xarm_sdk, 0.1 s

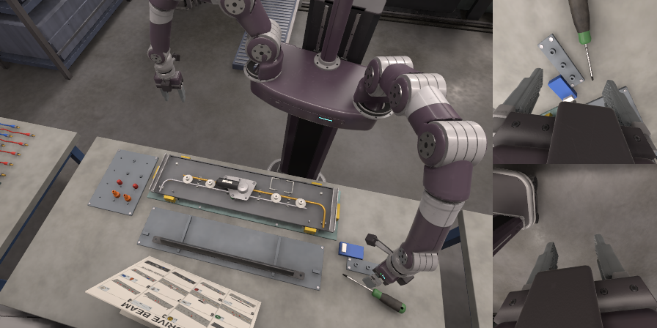R 168 -530 162, -1 0 -100, 33 -94 0, 58. L 478 387 116, 0 0 -100, 85 -53 0, 94. Base. Camera 768 104 1015, -44 -24 -87, -43 90 -2
right.set_servo_cartesian([168.4, -529.9, 162.5, 180.0, 0.4, 19.3])
right.set_gripper_position(528)
left.set_servo_cartesian([478.4, 387.0, 115.8, -179.8, -0.2, 58.1])
left.set_gripper_position(850)
base.move(0.0, 0.0, 0.0)

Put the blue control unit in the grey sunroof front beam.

right.set_servo_cartesian([168.7, -529.6, 162.6, 180.0, 0.4, 19.3])
left.set_servo_cartesian([447.0, 351.3, 117.2, -179.4, 0.5, 35.1])
base.move(0.1, 0.2, 0.0)
